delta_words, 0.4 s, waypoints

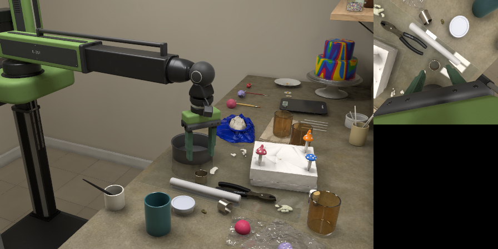R 42 536 1002, -1 100 0, -91 -1 -42, 64. Camera 638, 0 40 92, 100 0 0

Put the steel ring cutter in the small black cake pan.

R right 3 away 3 ccw 1
